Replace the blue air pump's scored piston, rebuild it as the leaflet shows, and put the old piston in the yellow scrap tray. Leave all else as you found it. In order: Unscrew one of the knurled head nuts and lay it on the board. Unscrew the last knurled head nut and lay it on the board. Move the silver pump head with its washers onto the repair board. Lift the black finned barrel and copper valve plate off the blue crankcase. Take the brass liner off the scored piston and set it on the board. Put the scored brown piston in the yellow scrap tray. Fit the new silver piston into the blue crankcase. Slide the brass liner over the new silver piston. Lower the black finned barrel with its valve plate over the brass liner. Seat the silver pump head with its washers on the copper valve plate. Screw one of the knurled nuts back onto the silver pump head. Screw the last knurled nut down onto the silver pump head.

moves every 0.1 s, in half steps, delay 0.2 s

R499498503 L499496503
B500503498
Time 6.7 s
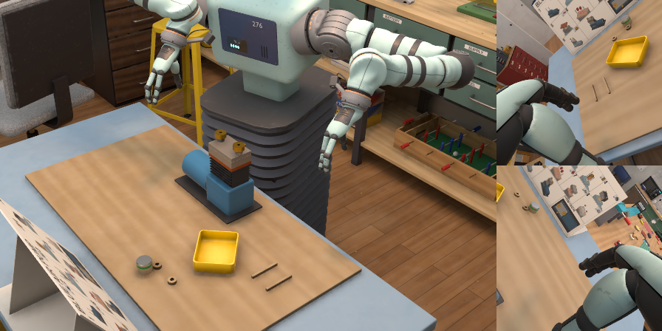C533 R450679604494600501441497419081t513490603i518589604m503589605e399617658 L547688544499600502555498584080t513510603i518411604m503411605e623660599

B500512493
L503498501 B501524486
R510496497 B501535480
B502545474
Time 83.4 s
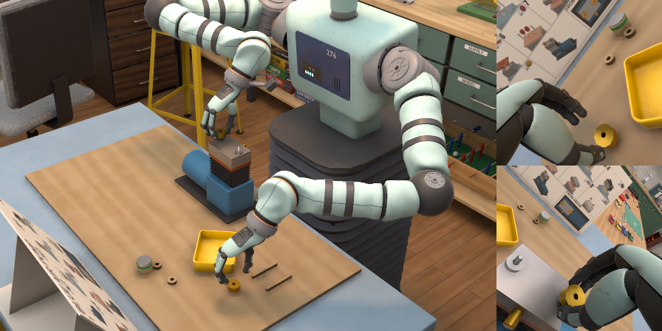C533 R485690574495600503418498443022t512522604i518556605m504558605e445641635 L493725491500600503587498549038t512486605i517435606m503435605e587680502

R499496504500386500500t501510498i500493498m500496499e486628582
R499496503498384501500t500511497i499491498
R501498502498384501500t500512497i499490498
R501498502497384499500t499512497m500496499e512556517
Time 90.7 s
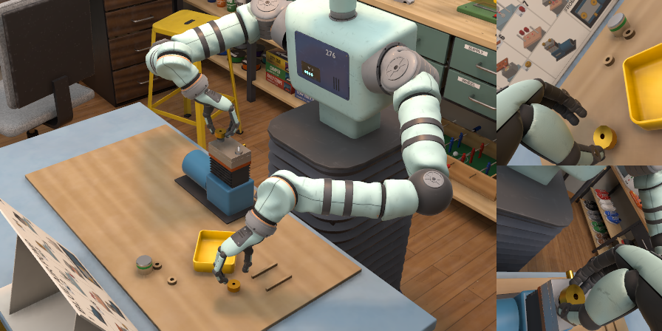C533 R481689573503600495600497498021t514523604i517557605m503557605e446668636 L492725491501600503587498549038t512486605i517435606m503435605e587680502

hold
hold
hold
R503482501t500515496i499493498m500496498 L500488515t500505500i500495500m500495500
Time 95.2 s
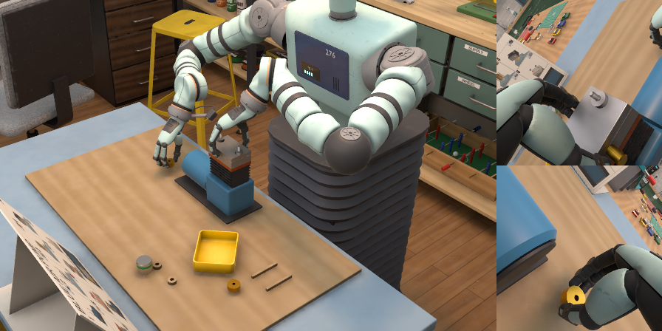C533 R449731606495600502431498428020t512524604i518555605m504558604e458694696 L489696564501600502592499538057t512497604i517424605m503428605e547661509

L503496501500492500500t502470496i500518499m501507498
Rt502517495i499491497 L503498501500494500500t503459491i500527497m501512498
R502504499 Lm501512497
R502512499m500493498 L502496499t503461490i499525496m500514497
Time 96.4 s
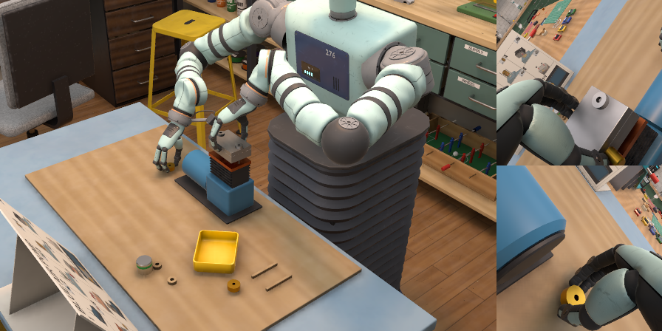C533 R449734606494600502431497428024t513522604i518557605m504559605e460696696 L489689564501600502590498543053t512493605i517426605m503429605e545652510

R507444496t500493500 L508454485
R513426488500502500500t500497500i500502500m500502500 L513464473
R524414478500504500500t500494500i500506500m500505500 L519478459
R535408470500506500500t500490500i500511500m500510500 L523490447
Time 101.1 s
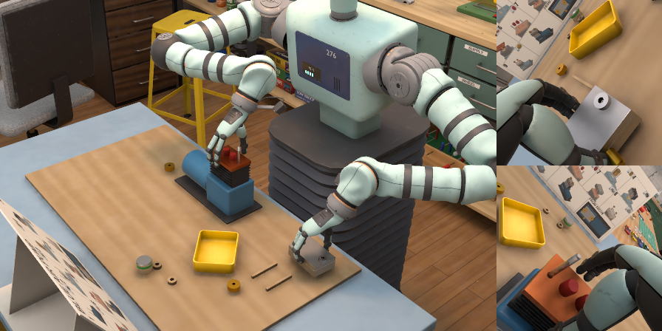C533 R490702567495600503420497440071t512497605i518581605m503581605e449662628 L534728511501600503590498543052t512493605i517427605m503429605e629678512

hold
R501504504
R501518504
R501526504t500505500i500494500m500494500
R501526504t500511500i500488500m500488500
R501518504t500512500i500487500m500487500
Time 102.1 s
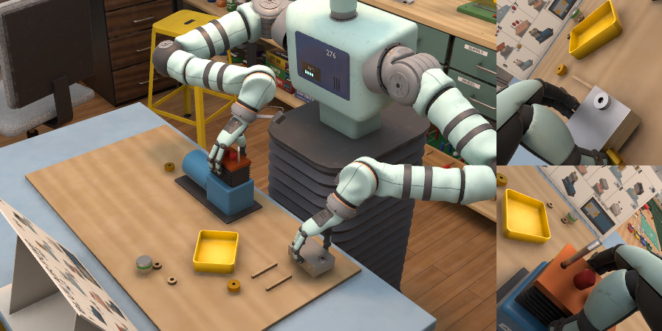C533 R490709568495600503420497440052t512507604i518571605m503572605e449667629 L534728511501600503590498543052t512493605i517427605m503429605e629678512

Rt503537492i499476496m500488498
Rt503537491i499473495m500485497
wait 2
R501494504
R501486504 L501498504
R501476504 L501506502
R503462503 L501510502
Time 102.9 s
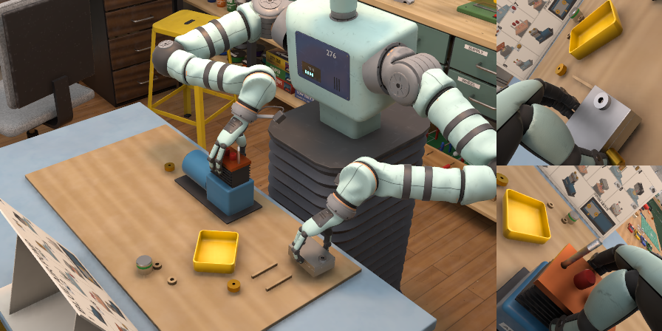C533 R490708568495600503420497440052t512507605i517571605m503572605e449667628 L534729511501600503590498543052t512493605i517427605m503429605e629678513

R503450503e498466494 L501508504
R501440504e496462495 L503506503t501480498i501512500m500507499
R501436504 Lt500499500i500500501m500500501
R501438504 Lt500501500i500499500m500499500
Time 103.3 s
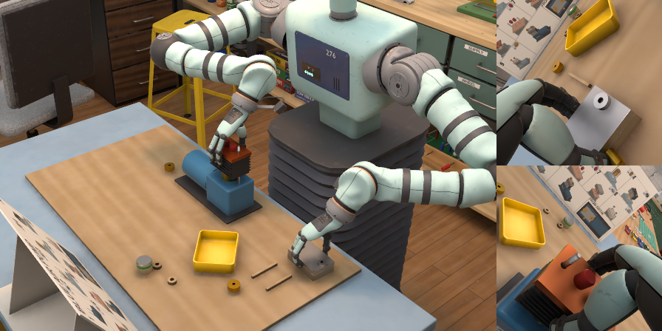C533 R490699568495600503420497440052t512507605i517571605m503572605e449659627 L534731511501600503590498543052t512493605i517427605m503429605e629680513

R501440502 Lt500502500i499499500m500499500
R501442502 L503492501t500502500i500499500m500498500
R501442502 L501476504t501502500i500498500m500498500
R497444503e502452506 L497456505t501509500i500492500m500492500
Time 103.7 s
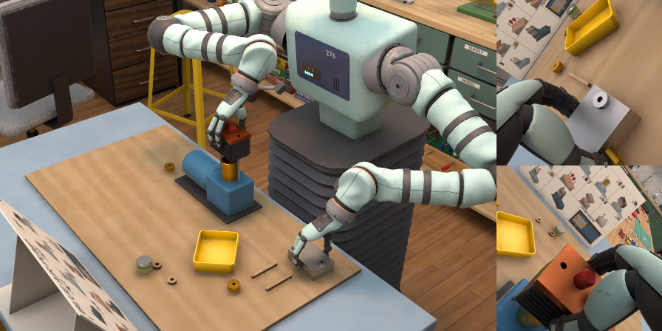C533 R490686567495600503420497440052t512507605i517571605m503571605e448648627 L534730510501600503590498543058t512496604i517424606m503426606e629679513

R491450505e498456513 L492440509500498500500t501512500i501488499m500488500
R481462508e493476519 L479434519t500497500i501503500m501502500
R469480510e485504526 L457438536500498500500t500496500i501507500m501504500
R458496513 L441444548500496500500t500491500i500511500m500504500
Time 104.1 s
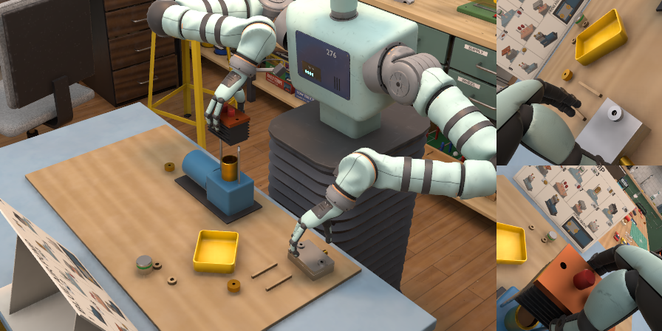C533 R487677568495600503420497440052t512507605i517571605m503571605e448639629 L531718513501600502590498544070t513502605i518419606m503420606e626674510

R448506514 L433448554500494500500t500498499i500502499m500504499
R444510515 L430448559500496500500t500497500i500502500
R447514517 L431446561500496500500t500497500i500502500m500502499
R449514518 L432446559500496500500t500484500i500511500m500505500
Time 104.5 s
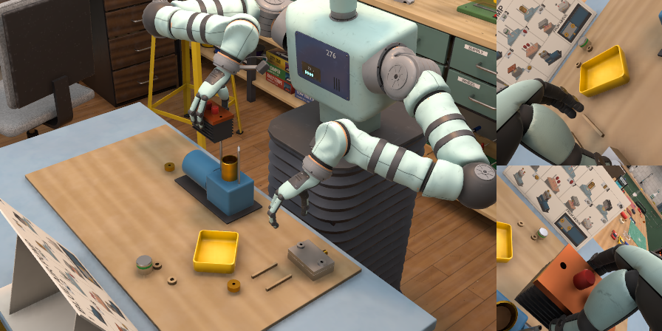C533 R475680570495600503420498440052t512507605i517571605m503571605e443645638 L516707525501600503588498547058t513496605i518425605m504426605e604678503

R448516516t502537490 L434446558501496502500t500496500i500502500m500502500e377488496
R450520515 L435446560501496502500t500502500i500498500m500500501e378478505
R452524515 L438448563500494500500i500495500e380464510
R452524515 L444448570500494500500m500498500
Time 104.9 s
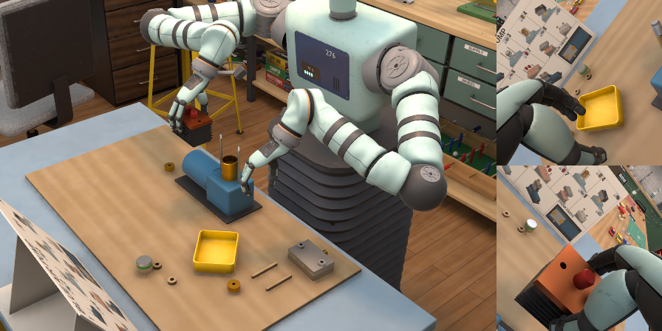C533 R465685573495600503420498440052t512507605i517571605m503571605e441655647 L502697536500600503587498550048t513490605i518429606m503428605e577674501

R452526513e500550534 L455448577501496502500
R452528513 L466450580501496502500
R454528514 L476452579500496500500
R458524513 L486464569500496500500
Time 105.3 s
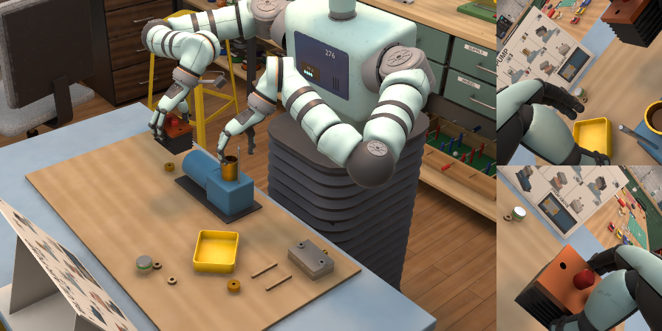C533 R452693576495600503420498440052t512507604i517571605m503571605e440665655 L491686554500600502584498554056t513495605i518427606m503426605e553661506

R464522511 L491486553
R471516509 L496510533e474512518
R480508504 L501534516503500501500e489542512
R492502500 L504548505e500554506
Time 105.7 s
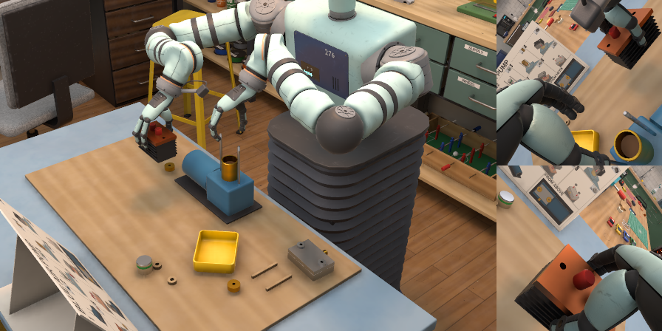C533 R443699578495600503420498440052t512507604i517571605m503571605e441670661 L488685565501600502584498555056t513495605i518427606m503426605e542652512

L504552501e506558505
L504546501e508552504
L504534501e508540504
L505518503e505528503
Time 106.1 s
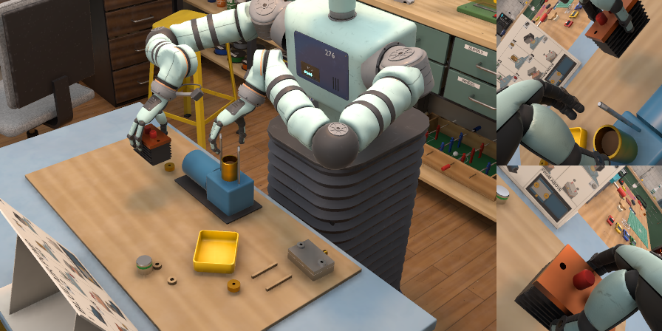C533 R443700578495600503420497440052t512507604i517571605m503571605e441671662 L488696565500600503584498555056t513495605i518427606m503426605e542663513

L503506503
hold
hold
hold
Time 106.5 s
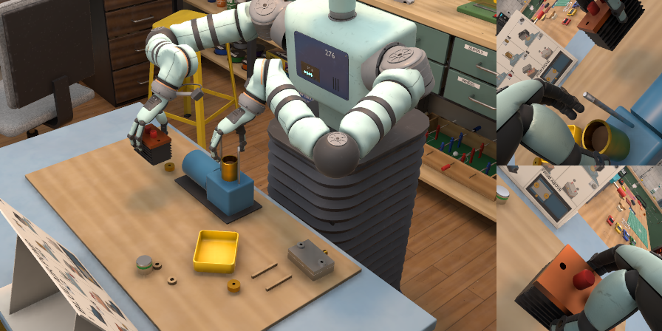C533 R443700578495600503420497440052t512507604i517571605m503571605e441671662 L488699565500600503584498555056t513495605i518427606m503426605e543666513

L504496501
hold
R506492498 L506496498
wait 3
L504512501
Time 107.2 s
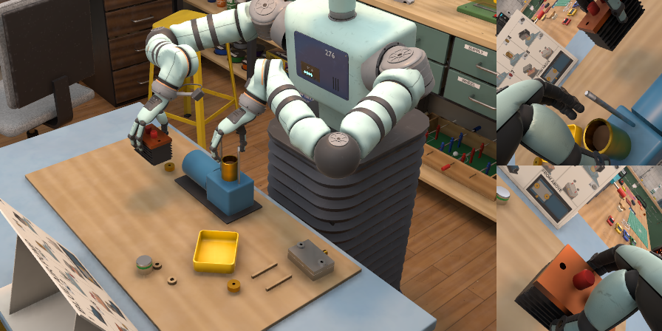C533 R443700578495600503420497440052t512507604i517571605m503571605e441671662 L489698565500600503584498555056t513495605i518427606m503426605e543666513

L504526501t500499500i500502500m500503500
L504528501t500493500i500507500m500508500
L505524503t500490500i500511500m500512500
L505512503t500490500m500505500
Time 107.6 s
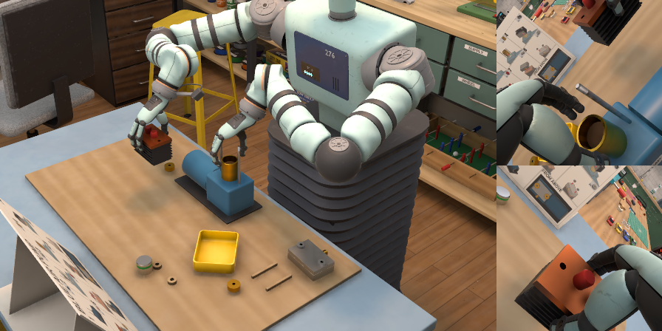C533 R443700578495600503420497440052t512507604i517571605m503571605e441671662 L489704565500600503584498555049t513492605i518430606m503431605e545670513

Lt500497500m500505500
Lt500501500i500499500
Lt500495499i500505499
Lt501487497i500510498m500504499
Lt501481496i500514497m500506498
L503496501m500506498
Lt501482496i499515497m500508498
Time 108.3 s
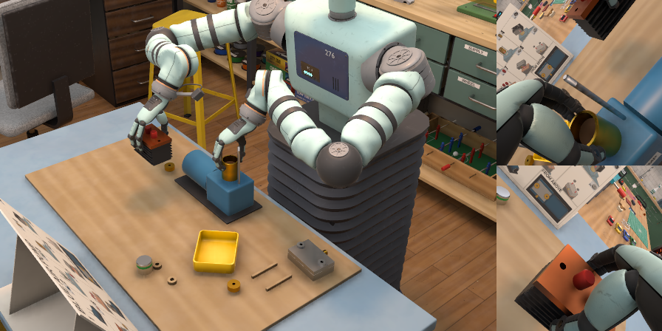C533 R443700578495600503420497440052t512507604i517571605m503571605e441671662 L489705565500600503584498555036t513485604i518436605m503437605e545672514

L503492501
L503488501t502481496
L503476501
L503462503
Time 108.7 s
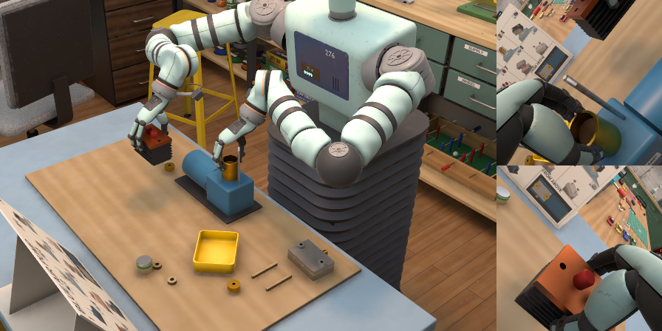C533 R443700578495600503420497440052t512507604i517571605m503571605e441671662 L489705565500600503584498555035t512485604i518437605m503438605e545671514

L503442503e489458497
L504430501t501482496i500513498m501505499e491446497
L503424501t501483497i500512498e491438497
L503422501t501484497e493436498
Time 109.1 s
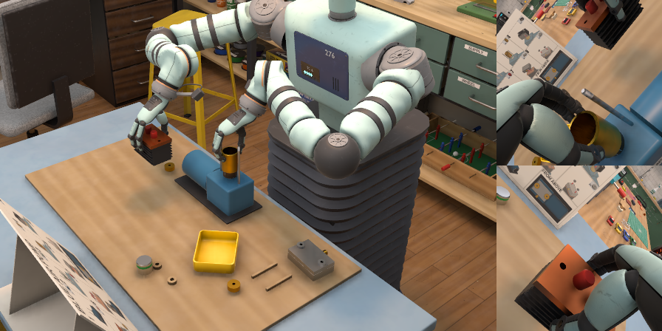C533 R443700578495600503420497440052t512507604i517571605m503571605e441671662 L489694565500600503584498555035t513485605i518437605m503438605e542661513

L502424499t501485497i499511498m500505499e497438499
L503430497t501487498i499509498m500504499e502446499
L504450486t501489498i499508498e509474495
L502476474
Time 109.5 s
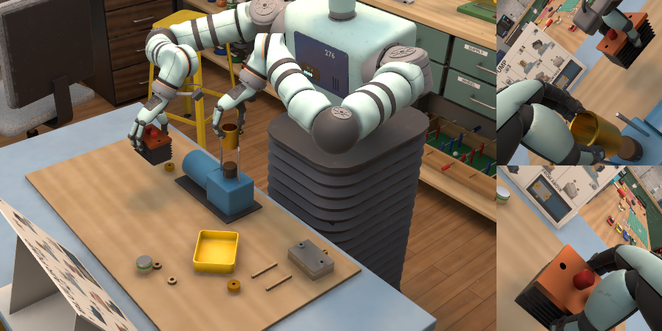C533 R443700578495600503420497440052t512507604i517571605m503571605e441671662 L489680565500600503584498555035t513485605i518437606m504438605e542647512

L501510456
L502534441500502500500t502485497i499510498
L510552430498504501500t502481496i499512497m500506498e557598474
L519562427t502480495i499513497e569606479
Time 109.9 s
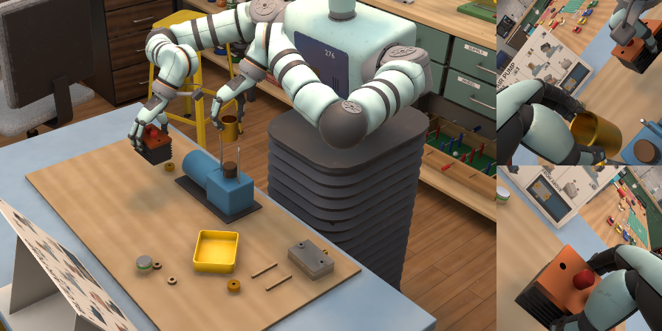C533 R443700578495600503420497440052t512507604i517571605m503571605e441671662 L488679555501600503584498554035t513486604i518437605m504438605e548653508

L536568434500502500500
L547570443500504500500t502480496
L553570448
L555570449498502501500
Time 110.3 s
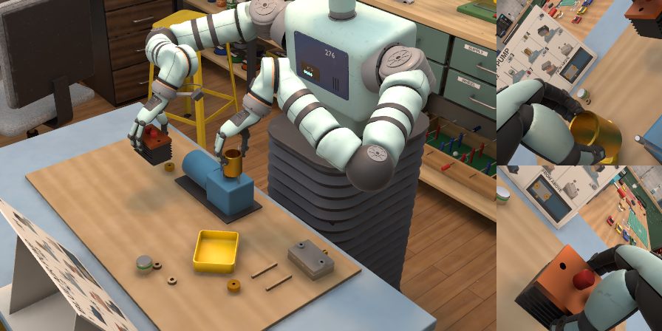C533 R443700578495600503420497440052t512507604i517571605m503571605e441671662 L495695540501600503586498552035t513485604i517437605m503438605e566674504

L556568451498504501500t501482497
L555568454t501484497i500511498m500505499
L544566461m500504499e585538518
L533562473500502500500t501485497i500510498
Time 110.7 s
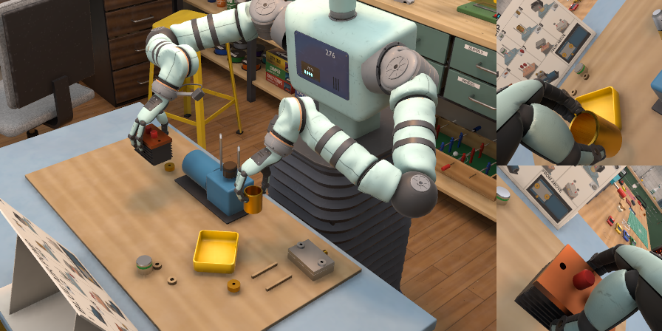C533 R443700578495600503420497440052t512507604i517571605m503571605e441671662 L505709530500600503587499550035t513486605i517437605m503439605e590685504

L519548486t500486497
L507530496
L503512501
Lt501483497i500511498
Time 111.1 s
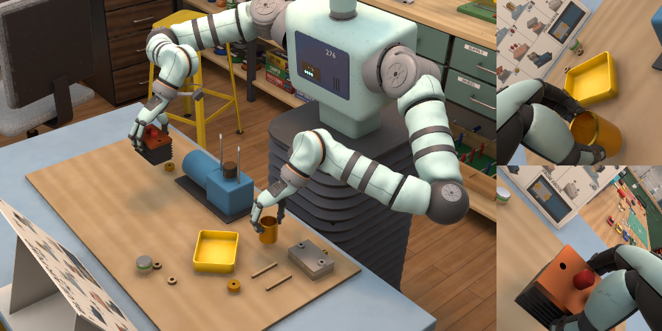C533 R443700578495600503420497440052t512507604i517571605m503571605e441671662 L511722524500600503587498549035t513486605i518437605m503438605e600691508

Lt501481496i499513498m500505499
Lt502480496m500506499
Li499513497
Lt502483496i500512497m501505498
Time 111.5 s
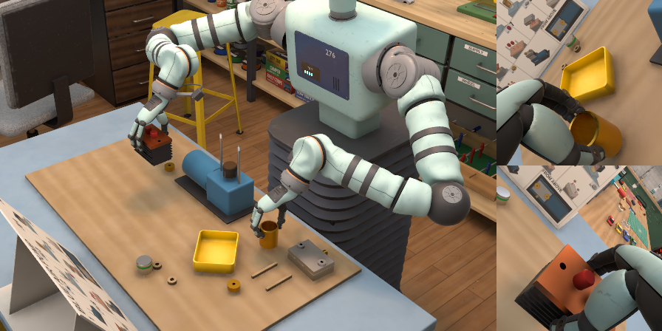C533 R443700578495600503420497440052t512507604i517571605m503571605e441671662 L511723525500600503587498549035t512486604i518437605m503438605e600691508

L499496503t501486498i500510498m501504499
Lt501488498i500508498m501503499
hold
hold
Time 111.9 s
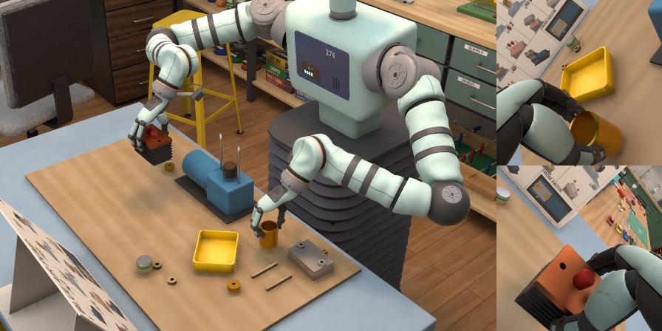C533 R443700578495600503420497440052t512507604i517571605m503571605e441671662 L511723525500600503587498549035t513486605i518438605m504438605e599691508

L503504501t501486498i499509499m500504499
L503512501t501483497i499511498m500505499
L503512503t501482497i499512498
L501510504t501487498i500509498m500504499
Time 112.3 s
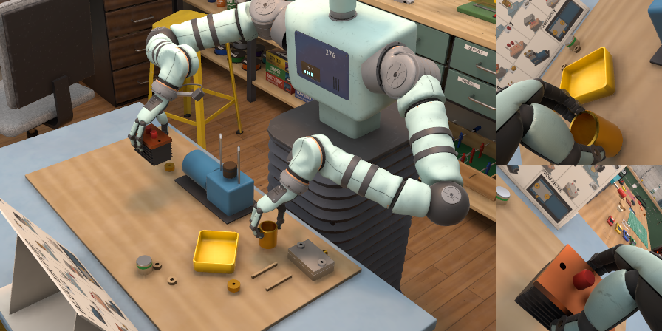C533 R443700578495600503420497440052t512507604i517571605m503571605e441671662 L511724525500600503587498549035t513486605i518437605m504438605e600692509

Lt500496500i500503500m500501500
L503498501t500501500i500499500m500499500
L503498501t500502500i500498500
Lt500502500i500498500m500498500
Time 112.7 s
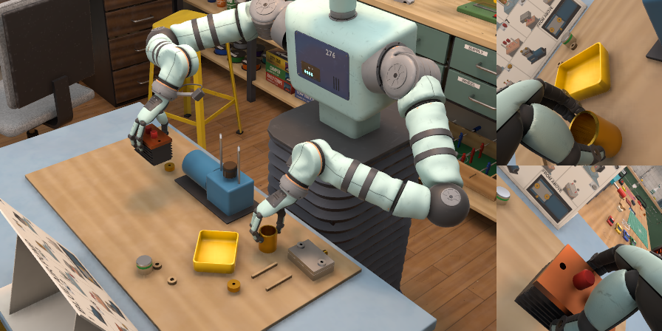C533 R443700578495600503420497440052t512507604i517571605m503571605e441671662 L511727525500600503587498549039t513488605i518435606m503437606e600693509

Lt500502500i500498500m500497500
Lt500505500i500495500m500493500
Lt500507500i500492500m500491500
hold
hold
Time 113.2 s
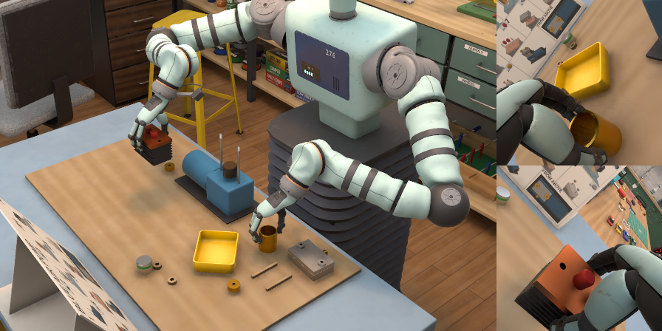C533 R443700578495600503420497440052t512507604i517571605m503571605e441671662 L511727525500600503587498549051t513493605i518429606m503429606e600693509

hold
hold
L503494501
L503480501
L501464502
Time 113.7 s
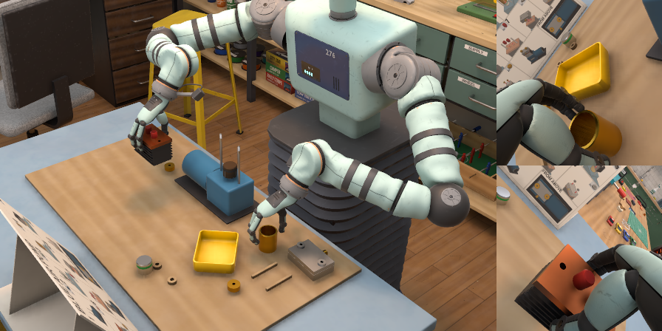C533 R443700578495600503420497440052t512507604i517571605m503571605e441671662 L511726525500600503587498549056t513495605i518427606m503427606e600693509

L497446509
L491432519500498500500t500498500i500502500m500503500
L479428540t500496500i500504500
L468430560500498500500
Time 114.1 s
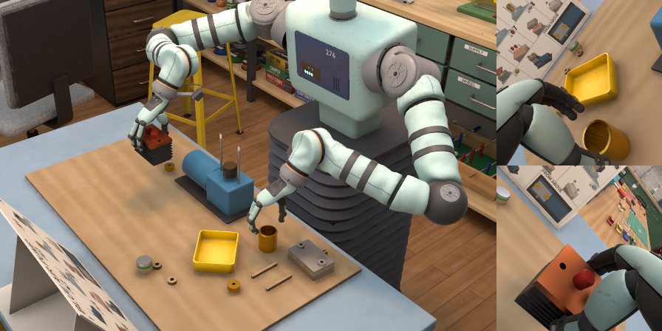C533 R443700578495600503420497440052t512507604i517571605m503571605e441671662 L510716527500600503587499550055t513495605i518427606m503427606e596688506

L462432573500496500500t500498500i500501500
L461432575500496500500t500492499i500505499m500504499
L462432575500496500500t500499500i500501500m500501500
L464432574t500492499i500506499m500503499
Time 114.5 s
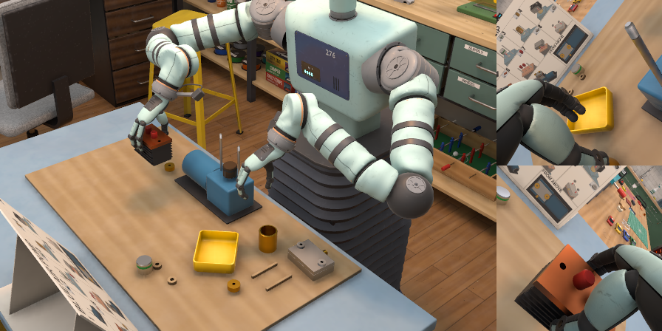C533 R443700578495600503420497440052t512507604i517571605m503571605e441671662 L501701541500600502586499552048t513491605i518431605m503430605e573681504

L464434572500498500500t500503500i500498500m500499500
L465436570500496500500m500499500
L469446562502496499500e426434531
L476462549e446460529
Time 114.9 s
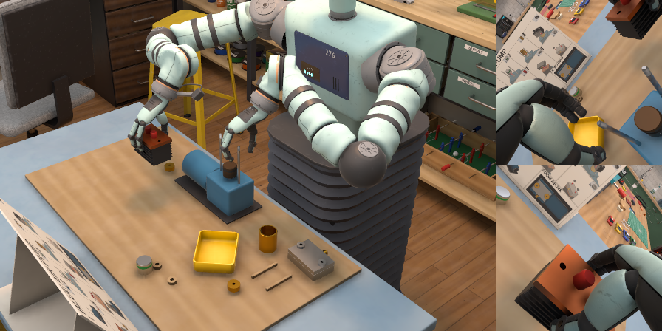C533 R443700578495600503420497440052t512507604i517571605m503571605e441671662 L493688557500600502584499554044t513489604i518432605m503432605e550661508

L485492534e467492523
L494520521501500502500e485522513
R504492499 L500538508e498546507
L505548503e508560504
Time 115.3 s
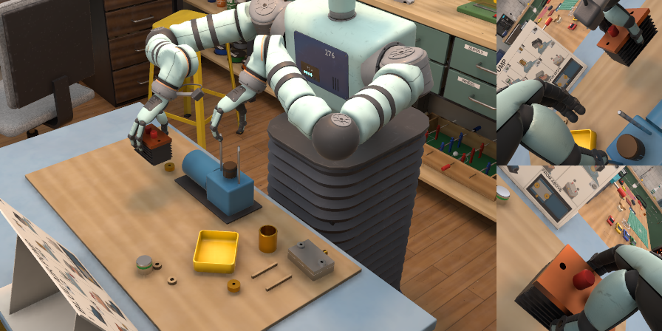C533 R443700578495600503420497440052t512507604i517571605m503571605e441671662 L488687565500600502583499555047t513491604i518431605m503431605e541656513

L504552501e510564505
L503550501e513560507
L503540501e513550507
L505526503e510536505
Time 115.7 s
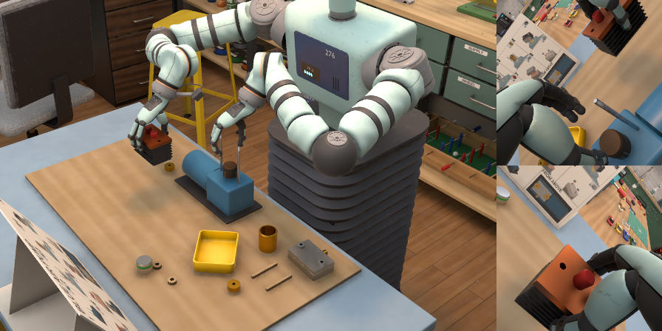C533 R443700578495600503420497440052t512507604i517571605m503571605e441671662 L488698565500600502583498555047t513491604i518431605m503431605e543669514

L505514503
hold
hold
hold
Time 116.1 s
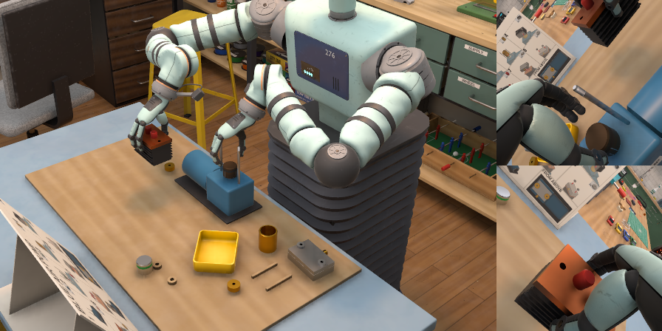C533 R443700578495600503420497440052t512507604i517571605m503571605e441671662 L488702565500600502584499555047t513491604i518431605m503431605e544673515

hold
hold
L504496499
hold
L504496501
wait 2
L503510501
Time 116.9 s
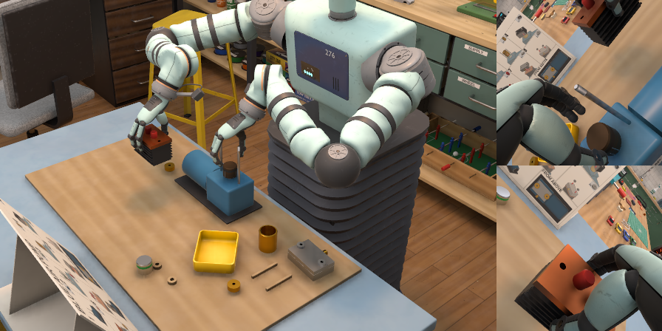C533 R443700578495600503420497440052t512507604i517571605m503571605e441671662 L489702565500600502584499555047t513491604i518431605m503431605e544673515

L505526503t500497500i500503500m500503500
L505528503t500491500i500509500m500508500
L504522501t500497500i500501500m500501500
L504512501t500492500i500504500m500502500
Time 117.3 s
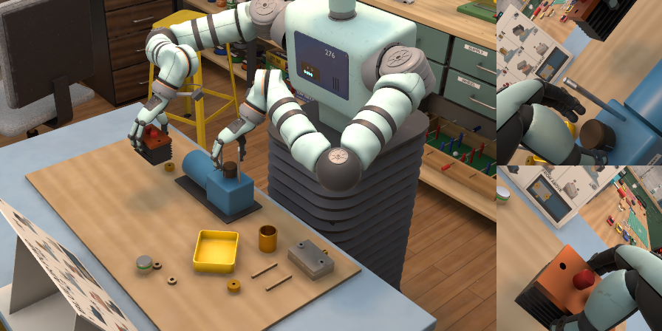C533 R443700578495600503420497440052t512507604i517571605m503571605e441671662 L489707565500600502584499555039t513487605i518435605m503435605e546677515

L503502501t500498500i500503500m500503500
Lt500496500m500505500
Lt500496500i500505500m500505500
Lt500498500i500501500m500501500
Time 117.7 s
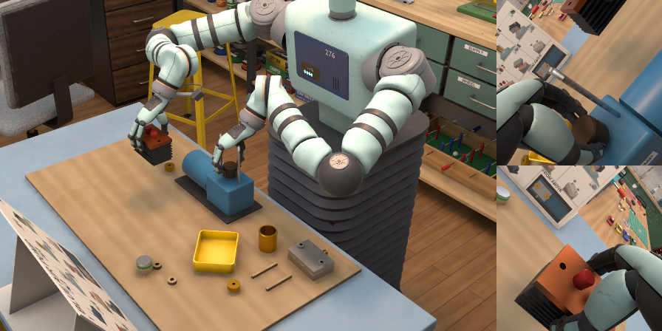C533 R443700578495600503420497440052t512507604i517571605m503571605e441671662 L489709565500600502584499555032t513483605i518439605m503438605e546679516

Lt500492498i500505499m500501499
Lt501486497i500508498m500503499
Lt501484496i499510498m500504499
L504494501i499511498m500505499
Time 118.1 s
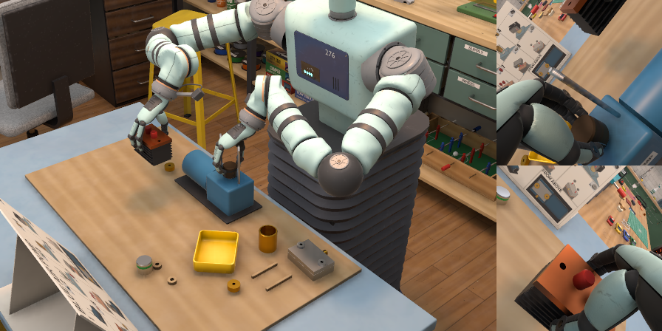C533 R443700578495600503420497440052t512507604i517571605m503571605e441671662 L489709565500600502584499555029t513481604i518439605m503439605e546679516

L503488501m500505499
L503478501t502485496i500512497
L503466501
L504448501e487462493
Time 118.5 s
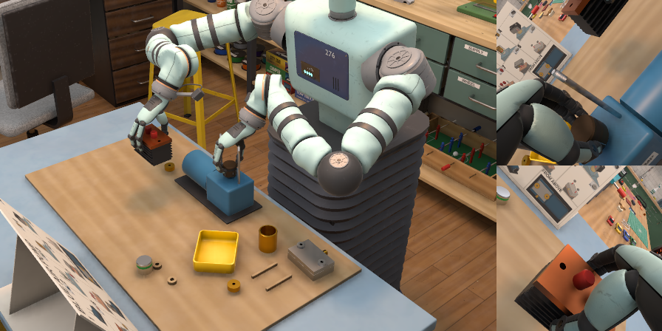C533 R443700578495600503420497440052t512507604i517571605m503571605e441671662 L489706565500600502584499555027t513480604i518440605m503440605e546677515

L504432501e485446492
L503426501e484436495
L501426502e486434496
L502428499e491436497
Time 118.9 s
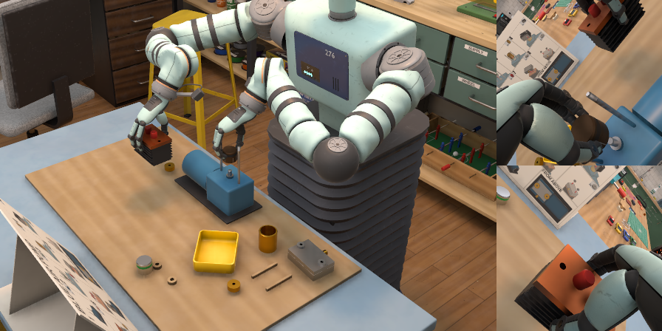C533 R443700578495600503420497440052t512507604i517571605m503571605e441671662 L489694565500600502584499555027t513480604i518440605m503441605e542665514

L504434499e497446497
Rt502538491i501475495 L503454489e505472494
L501478477e513504490
L498508461e525544486
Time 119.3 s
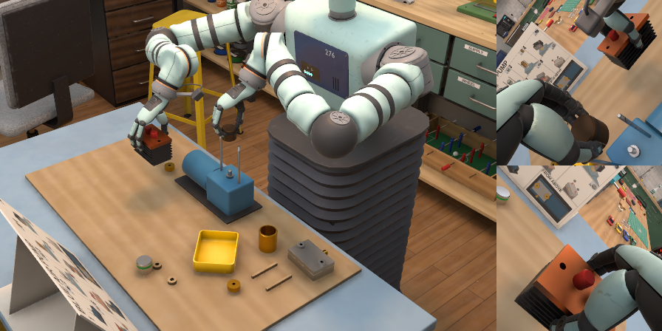C533 R443700578495600503420497440052t511507605i518571605m503571605e441671662 L488681563500600502584499555027t513480604i518440605m503441605e542653513

L496532447500502500500
L495548437500504500500
L494558428
L495560424498502501500
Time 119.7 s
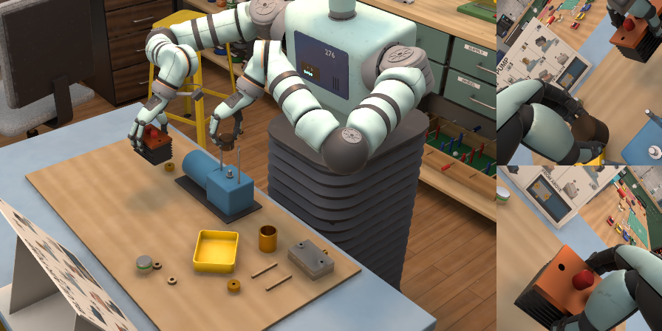C533 R443700578495600503420497440052t510506604i520570605m504571605e441671662 L487687553501600503584498554027t513480604i518440605m503441605e549667509

Rt505538491 L495560424498502501500
L493558425499504503500e557574507
L491558425499504503500
L491560425
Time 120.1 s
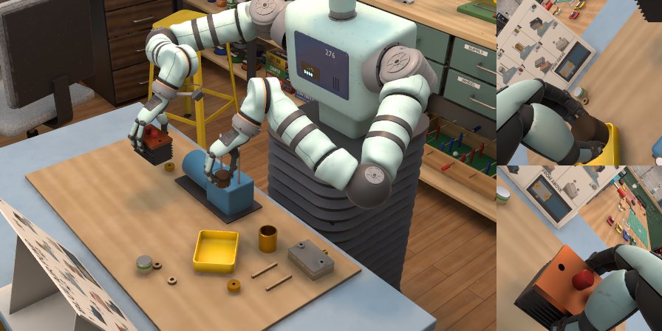C533 R443700578495600503420497440052t511506605i520570605m504571605e441671662 L485701535501600503586498552027t513480604i518440605m503441605e562685509

L492560427499502503500
L495558443499504503500
Rt505539490i498475495 L496554461
L498542482
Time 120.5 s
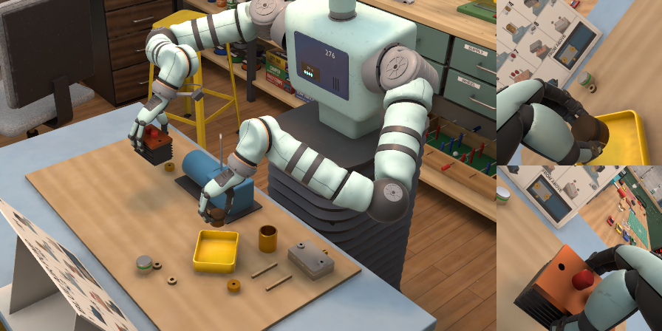C533 R443700578495600503420497440052t511506605i520570605m504571605e441671662 L483715520501600503587498550027t513480604i518440605m503441605e571692510

L499528496
L501512502
hold
hold
